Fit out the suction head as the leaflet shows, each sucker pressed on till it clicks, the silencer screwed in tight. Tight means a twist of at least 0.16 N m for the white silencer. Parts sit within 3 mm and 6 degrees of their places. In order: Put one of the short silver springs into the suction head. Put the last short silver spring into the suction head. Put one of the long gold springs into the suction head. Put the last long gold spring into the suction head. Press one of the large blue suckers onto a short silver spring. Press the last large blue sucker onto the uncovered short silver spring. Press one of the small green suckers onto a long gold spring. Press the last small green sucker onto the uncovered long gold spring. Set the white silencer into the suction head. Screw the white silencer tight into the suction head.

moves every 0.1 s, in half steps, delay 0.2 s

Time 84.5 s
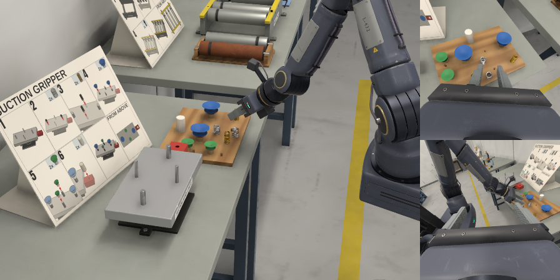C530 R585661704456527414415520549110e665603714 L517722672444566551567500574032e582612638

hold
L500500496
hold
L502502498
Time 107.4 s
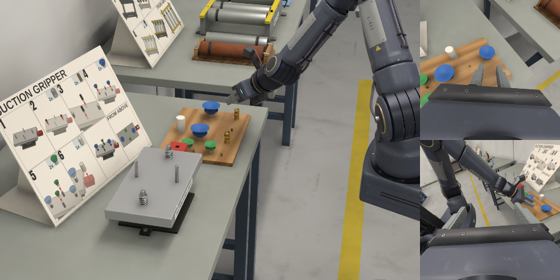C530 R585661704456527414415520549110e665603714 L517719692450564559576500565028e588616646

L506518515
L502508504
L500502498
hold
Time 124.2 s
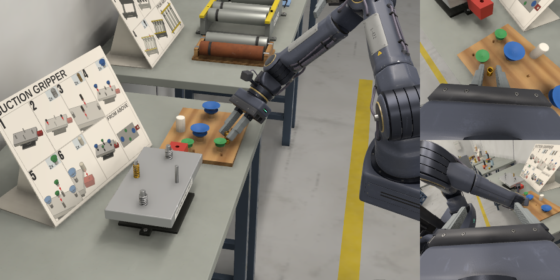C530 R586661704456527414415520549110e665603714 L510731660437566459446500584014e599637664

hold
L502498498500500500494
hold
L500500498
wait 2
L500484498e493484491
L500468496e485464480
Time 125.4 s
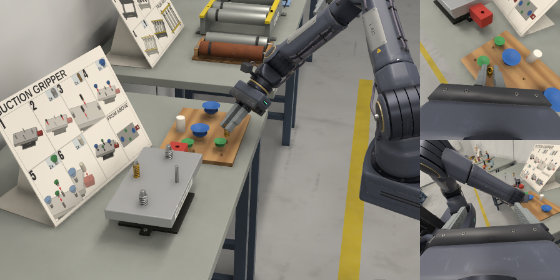C530 R586661704456527414415520549110e665603715 L509722658437566460446500584014e595627657

L466454417500518500500
L466458415500520500500
L463460412500520500500
L465464409500520502500
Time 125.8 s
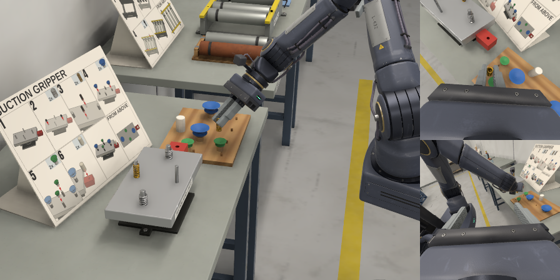C530 R586661704456527414415520549110e665603715 L502712641432567468458500591014e593615646

L465466409500518502500
L465466409500518500500
L465470409500520500500
L465472407500520500500e480518515
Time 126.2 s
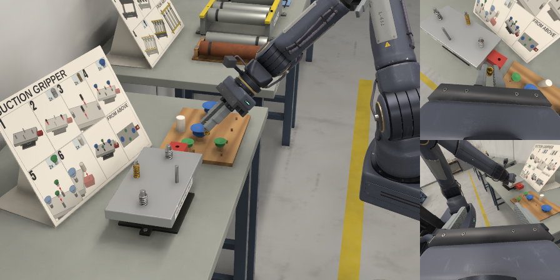C530 R586661704456527414415520549110e665603715 L494704622429567478471500596014e592610640

L465472411500520500500e462512500
R502498498 L463472408500520502500
L463476410500518502500
L465482411500516500500
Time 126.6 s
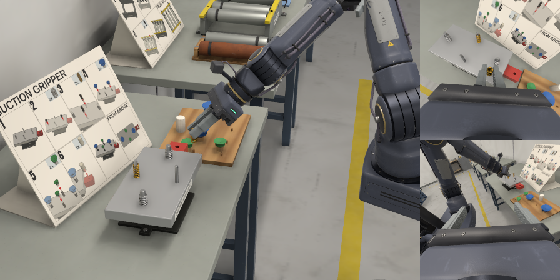C530 R585661704456527414415520549110e665603714 L486699603426567490486500599014e584613640

L470494419500512500500
L476504434500508502500
L488516463
L496522486500500500500
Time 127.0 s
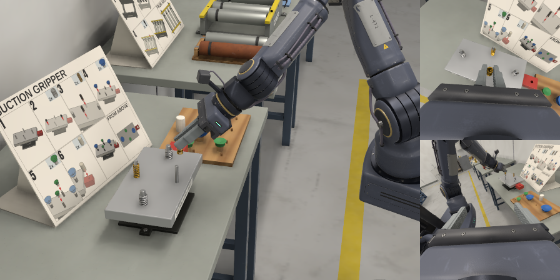C530 R585661703456527414415520549110e665603714 L479697586425567497496500600014e570613631

L502514498
L502504500
hold
hold
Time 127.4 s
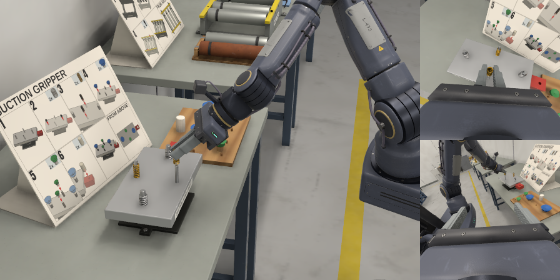C530 R585661703456527414415520549110e665603714 L479700584426567497496500600014e566615631

hold
hold
L502498500
hold
L502498500
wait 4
L502502498
L502504498
L502508500
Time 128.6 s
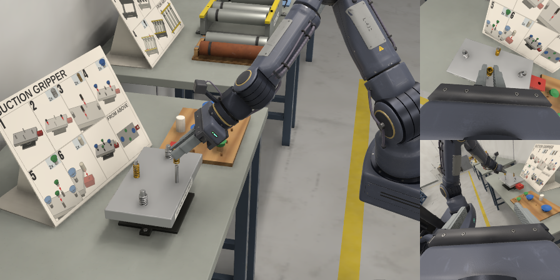C530 R585661704456527414415520549110e665603714 L479700584425567497496500600014e566615631

L502510500
L502510500
L502510498
L502512498
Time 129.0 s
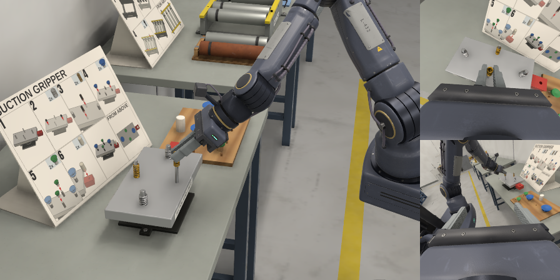C530 R585661704456527414415520549110e665603714 L479702584425567497496500600014e565617632

L502510498
L502510500
L502510500
L502510498
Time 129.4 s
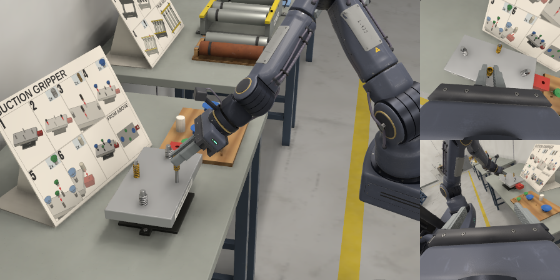C530 R585661704456527414415520549110e665603714 L479705584426567497496500600014e563619633

L502510498
L502510498
L502510500
L502512500
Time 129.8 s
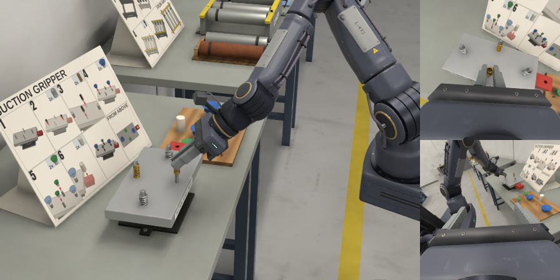C530 R585661704456527414415520549110e665603714 L479707584425567497496500600014e562621634

L502512498
L502510498
L502508498
L502510500
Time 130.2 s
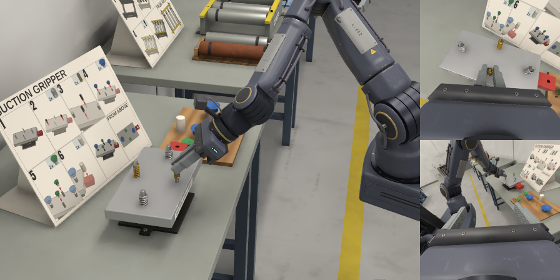C530 R585661704456527414415520549110e665603714 L479710584425567497496500600014e560623635

L500510500e491516509
L500510500
L502508498
hold
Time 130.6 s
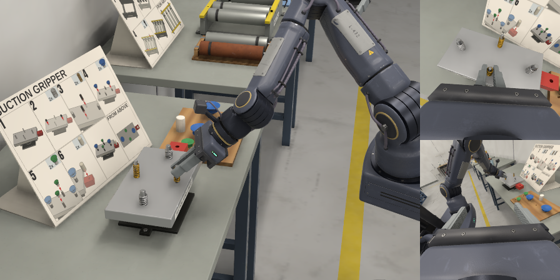C530 R585661704456527414415520549110e665603714 L479713584425567497496500600014e558626637

hold
hold
L502500500500500500510
hold
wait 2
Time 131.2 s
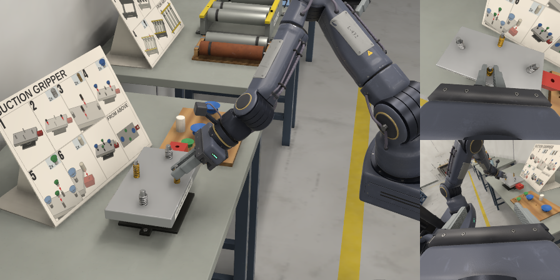C530 R585661704456527414415520549110e665603714 L479713584425566497496500600014e558626637

hold
L500498498
L500494498
L502480498
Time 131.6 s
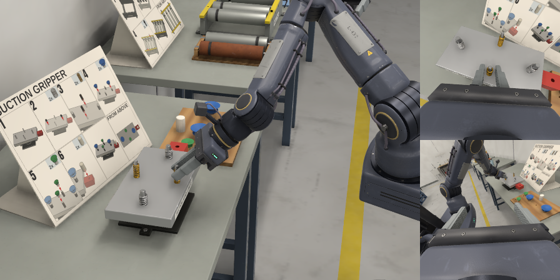C530 R585661704456527414415520549110e665603714 L479713584425567497496500600024e558626637

L502462500
L502444504
L504436518502502500500e552446482
L513458557502508500500
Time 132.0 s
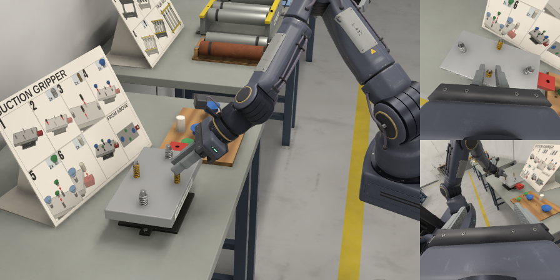C530 R585661703456527414415520549110e665603714 L479706585425566497496500600024e563619634

L519482592500514500540
L523498606500520500540
L521506610500524502540e545508541
L521510610500526502540e539516544
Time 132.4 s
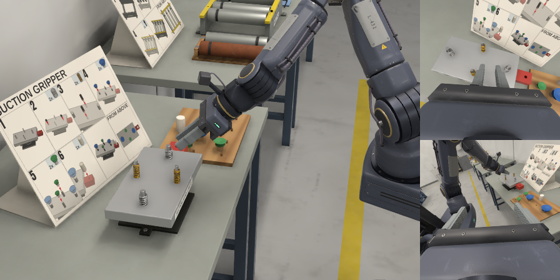C530 R586661704456527414415520549110e665603714 L482700602426567505506499600024e575614637

L523512610500526502540e537516538
L523514608500526500531e536514532
L523514608502526500500e532518530
L523516608502526502500
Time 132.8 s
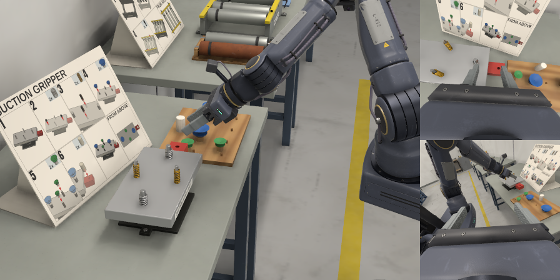C530 R586661704456527414415520549110e665603714 L487703626427566519525500597063e584617645

L523516608502526502500
L523518606500526500500
L522518604500526500500e521524528
L522520604502524502500e520530530
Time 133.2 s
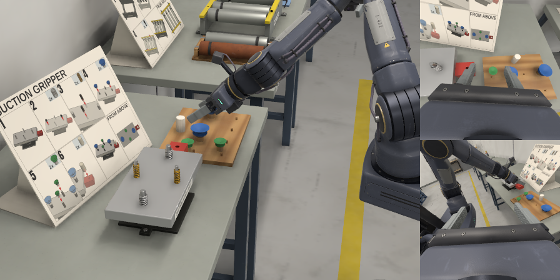C530 R586661704456527414415520549110e665603714 L492707650432565533543500590066e590621651

L523522606502524502500e515528526
L520522604500526502500e509528523
L520524604500526500500e505530524
L520526600502524500500
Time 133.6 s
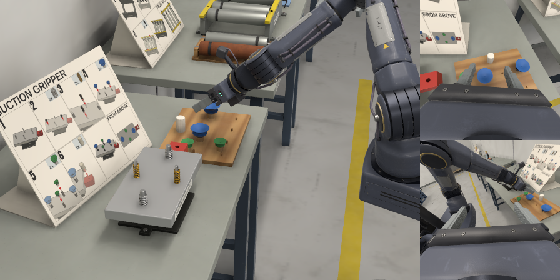C530 R586661704456527414415520549110e665603714 L496712674439565545560500580066e594627657

L520528598502522502500
L516530585502516502500
L510528563500508500500
L504524538500504500500e498530514
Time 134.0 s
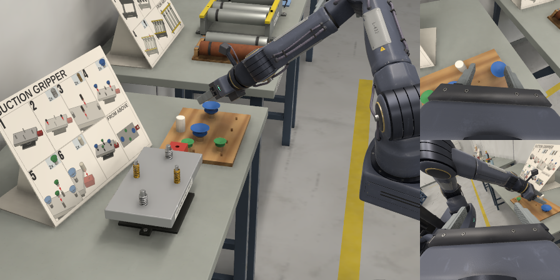C530 R586661704456527414415520549110e665603714 L500719696446564555571500570066e594634662

L500518516e499526512
L500510504
hold
hold
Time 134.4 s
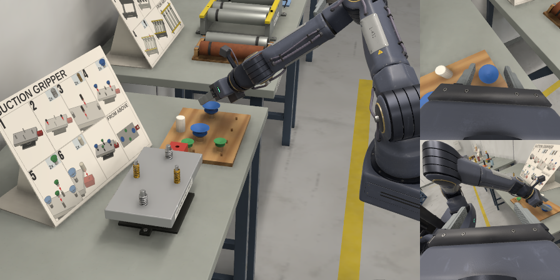C530 R586661704456527414415520549110e665603714 L500723701447564556572500569066e594639664

hold
hold
hold
L500498496
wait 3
L500506496
L500516496
L500522496
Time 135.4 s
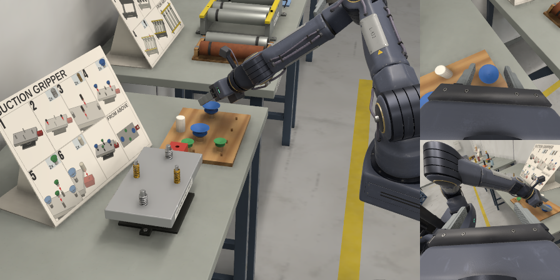C530 R586661704456527414415520549110e665603714 L500723701447564556572500569066e594639664

L500524496
L500520498
L500514498
L500506498
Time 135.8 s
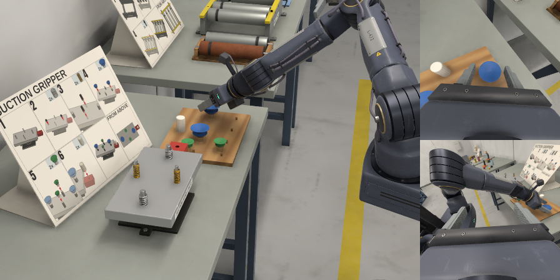C530 R586661704456527414415520549110e665603714 L500729701447564556572500569066e593643666

hold
hold
L500498496500500500468
hold
hold
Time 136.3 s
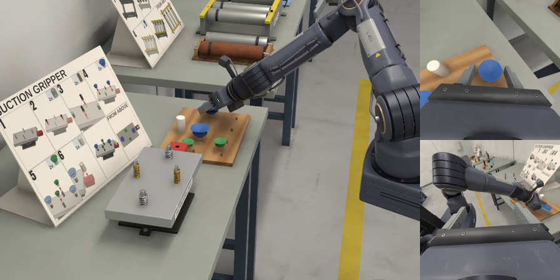C530 R586661704456527414415520549110e665603714 L500730701447564556572500569066e593644666

L502498498
hold
hold
hold
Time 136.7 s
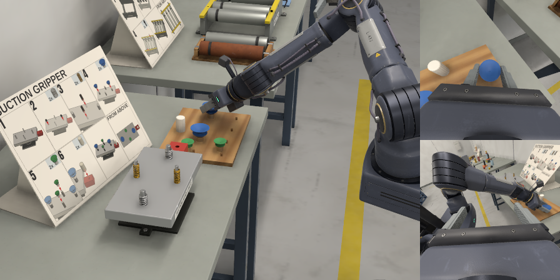C530 R586661704456527414415520549110e665603714 L500730701447564556572500569043e593644666

hold
hold
L500484498500500500493
L499470494500498500504
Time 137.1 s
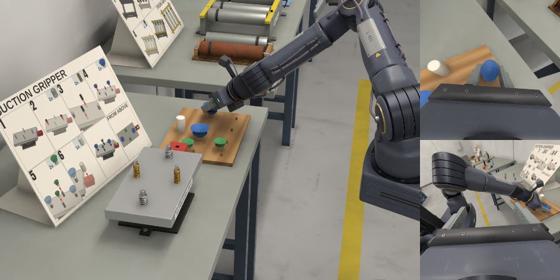C530 R586661704456527414415520549110e665603714 L500730701447564556572500569038e593644666

L493458475502496500500e500470486
L486452451502494500500e498464482
L479452428500486500500e495460478
L474456413500480500500e493460477
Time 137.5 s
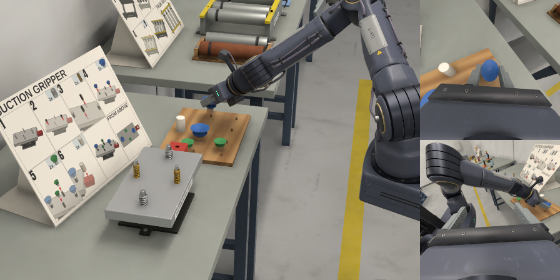C530 R586661704456527414415520549110e665603714 L498721696446564554571500571037e593637663

L470458403500478500500e489462475
L470460399500476500500e487464473
L470464401500478500500e485466472
L470464401500478500500e483470472
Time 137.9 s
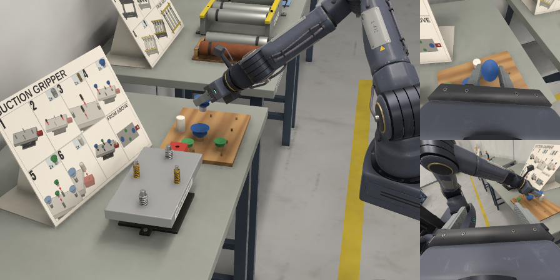C530 R586661704456527414415520549110e665603714 L492712676438564545558500581037e592629658

L470466397500476500500
L470470399500476500500
L470470399500478500500
L470470397500476500500e476478471
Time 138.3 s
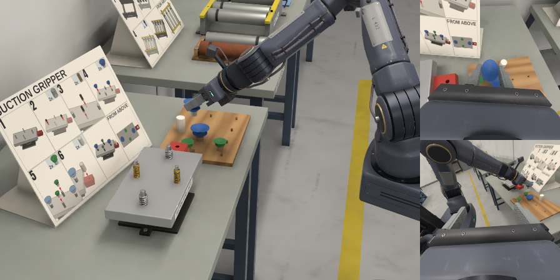C530 R586661704456527414415520549110e665603714 L486705654431564534543499590037e587622651

L472472397500476500500
L472476397498476500500
L471478395500478500500
L472482399500480500500e464492472
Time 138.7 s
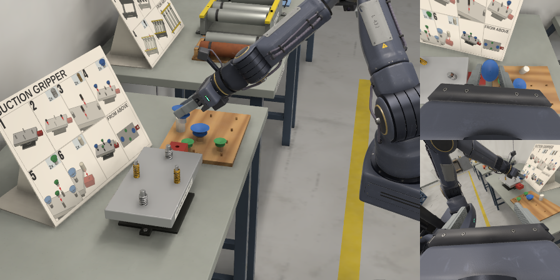C530 R586661704456527414415520549110e665603714 L479700632426564521527500596037e582617643

L475492410500486502500e462502482
L482504430500492502500e460508487
L489516461e470514498
L496522486e479520509
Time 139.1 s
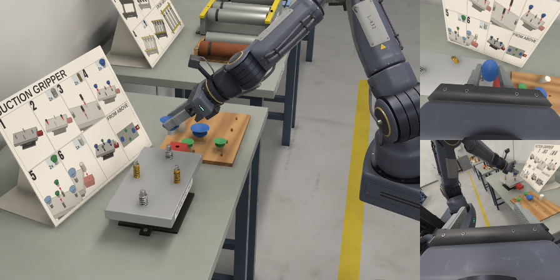C530 R585661704456527414415520549110e665603714 L474698613424564513516499599038e573616638

L502514498e491514511
L502504498500500500490
L502498498500500500490
hold
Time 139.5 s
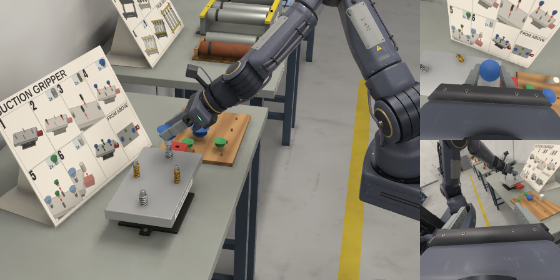C530 R585661704456527414415520549110e665603714 L473701611424564513516500599045e571619639

hold
hold
hold
hold
hold
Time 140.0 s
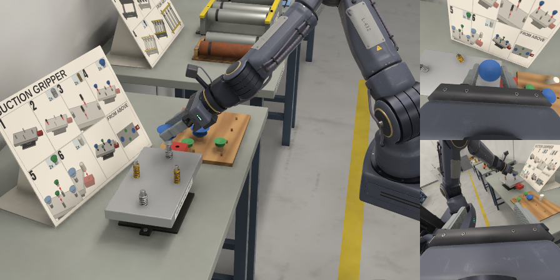C530 R585661704456527414415520549110e665603714 L473701611424564513516500599050e571618639

hold
hold
L502500500
hold
hold
L502498500
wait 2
L502500498
L502502498
L502506498
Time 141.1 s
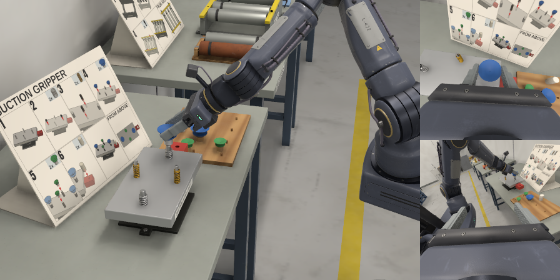C530 R586661704456527414415520549110e665603714 L473701612424564513516500599050e571618639

L502510498
L500510498
L500510498
L502512500
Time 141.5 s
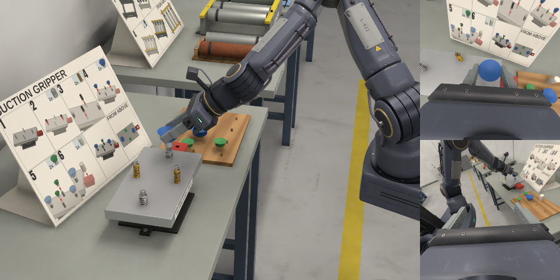C530 R586661704456527414415520549110e665603714 L473703612424564513516500599050e570620640

L502510500
L502510500
L502512500
L502516500
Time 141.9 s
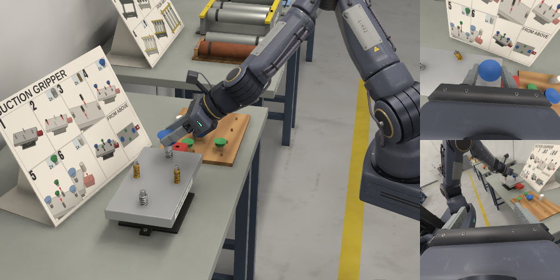C530 R586661704456527414415520549110e665603714 L473705612424563513516500599050e569622642

L502522500
L502526500
L500500498500500498500
L502500498
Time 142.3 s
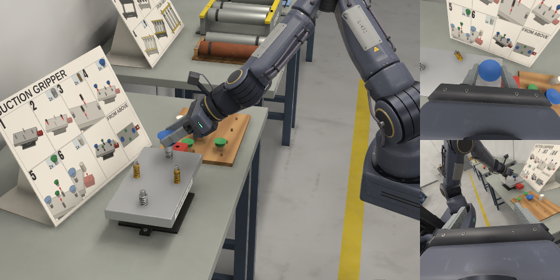C530 R586661704456527414415520549110e665603715 L473705612422562512516500599050e568623643

hold
hold
hold
hold
